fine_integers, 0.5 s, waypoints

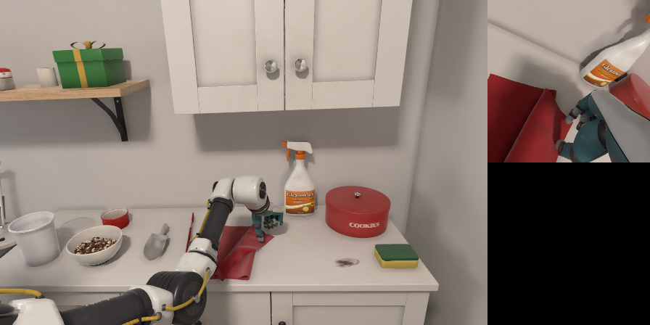R 671 -516 826, 0 0 -100, 90 -44 0, 17, tips 15 24 124, 15 69 126, 7 43 74, -10 40 66, -22 40 59. Camera -170 -518 1369, 94 6 -34, 5 -100 -5
67058,-51552,82610,-26612,-16673,39,1686,1505,2436,12439,1522,6923,12575,663,4320,7359,-986,4029,6573,-2180,3951,5898

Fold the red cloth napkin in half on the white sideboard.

67272,-51450,81936,-26597,-16806,9,1673,1485,2443,12374,1528,6939,12510,659,4328,7379,-991,4024,6544,-2138,3956,5857
